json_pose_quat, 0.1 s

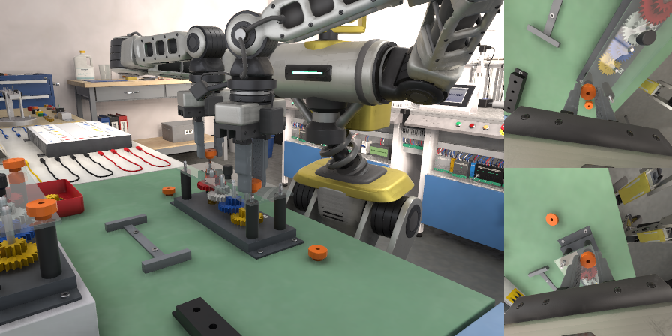R 299 -99 107, 0 0 -100, -93 36 0, 26. L 395 112 108, 0 0 -100, -99 -13 0, 26. Base. Camera 817 516 285, -70 -67 -26, -69 72 0
{"right": {"position": [0.299, -0.099, 0.107], "rotation": [0.002, 0.564, -0.825, -0.001], "gripper": 0.026}, "left": {"position": [0.395, 0.112, 0.108], "rotation": [0.001, 0.750, -0.661, 0.002], "gripper": 0.026}, "base": [0.000, 0.000, 0.000]}

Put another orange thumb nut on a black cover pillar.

{"right": {"position": [0.299, -0.099, 0.099], "rotation": [0.001, 0.572, -0.820, -0.001], "gripper": 0.000}, "left": {"position": [0.395, 0.112, 0.100], "rotation": [0.001, 0.755, -0.656, 0.002], "gripper": 0.000}}
